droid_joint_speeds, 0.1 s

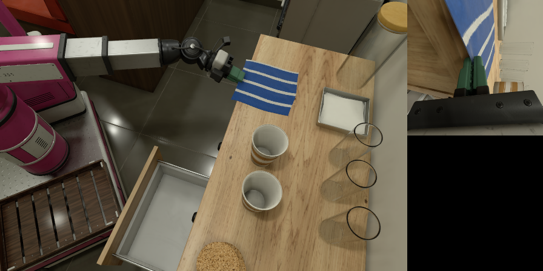R joints -73 86 98 136 -61 -32 157, 284 862 807, 68 66 -31, 23 22 95, 2. Camera 744 506 1467, -42 20 -89, 43 90 0

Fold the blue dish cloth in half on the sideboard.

[0.06, 0.20, 0.044, 0.043, 1.14, -0.48, -1.04, 1.00]
